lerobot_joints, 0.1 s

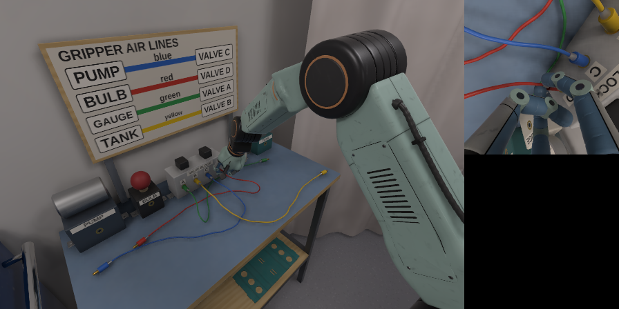R joints 23 27 97 23 22 -29, 564 -226 49, 44 -10 -89, 87 -20 45, 15, tips 0 28 103, 9 3 146, -9 3 146. Torso joints 200. Base. Camera 142 269 564, 51 -66 -55, -80 -60 -3
{"j1.pos": 23.2, "j2.pos": 26.9, "j3.pos": 96.8, "j4.pos": 23.0, "j5.pos": 21.9, "j6.pos": -28.7, "grip.pos": 11, "thumb_x.pos": 0.0, "thumb_y.pos": 28.3, "thumb_z.pos": 102.8, "index_x.pos": 8.9, "index_y.pos": 3.0, "index_z.pos": 146.3, "middle_x.pos": -9.1, "middle_y.pos": 2.9, "middle_z.pos": 146.3, "t1.pos": 199.8, "forward.pos": 0.0, "left.pos": 0.0, "turn_left.pos": 0.0}

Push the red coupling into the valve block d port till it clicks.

{"j1.pos": 23.2, "j2.pos": 26.8, "j3.pos": 96.9, "j4.pos": 23.0, "j5.pos": 21.9, "j6.pos": -28.8, "grip.pos": 0, "thumb_x.pos": 0.0, "thumb_y.pos": 28.3, "thumb_z.pos": 100.8, "index_x.pos": -4.3, "index_y.pos": -0.6, "index_z.pos": 139.1, "middle_x.pos": 4.9, "middle_y.pos": -1.1, "middle_z.pos": 139.3, "t1.pos": 199.8, "forward.pos": 0.0, "left.pos": 0.0, "turn_left.pos": 0.0}
